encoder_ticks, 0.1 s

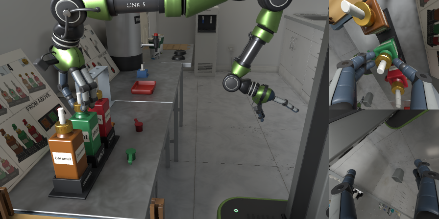R joints -5 -5 32 18 -101 35, 17 -205 734, -65 -15 -75, 69 -52 -50, 126, tips 0 -75 146, 12 74 147, -12 74 147. L joints 7 26 62 19 -65 139, 641 273 957, -16 9 -98, 86 -48 -19, 39, tips 0 28 145, 12 -28 147, -12 -28 146. Torso joints 822. Base. Camera 348 871 1217, 12 -91 -41, -99 -12 -2
1988,1995,2411,2254,895,2451,126,0,-75,146,12,74,147,-12,74,147,2128,2343,2750,2262,1313,3629,39,0,28,145,12,-28,147,-12,-28,146,822,0,0,2048

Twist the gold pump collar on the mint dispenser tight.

1987,1995,2410,2254,895,2451,126,0,-75,146,12,74,147,-12,74,147,2115,2328,2773,2121,1382,3949,39,0,28,145,12,-28,147,-12,-28,146,822,0,0,2048
